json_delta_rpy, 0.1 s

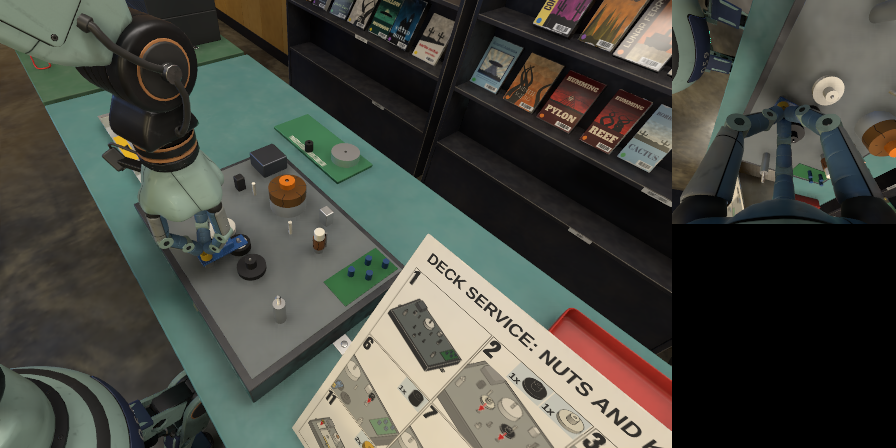R 234 44 901, 1 -1 -100, 100 -8 1, 2, tips 0 -9 147, 8 4 146, -8 5 147. Base. Camera 138 -286 1295, 49 45 -75, 72 -69 6

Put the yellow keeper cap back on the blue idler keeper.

{"arm": {"grip": 0.00, "thumb": {"thumb_x": 0.0, "thumb_y": 1.0, "thumb_z": -1.2}, "index": {"index_x": -2.7, "index_y": -1.1, "index_z": -1.4}, "middle": {"middle_x": 2.8, "middle_y": -1.4, "middle_z": -1.3}}}
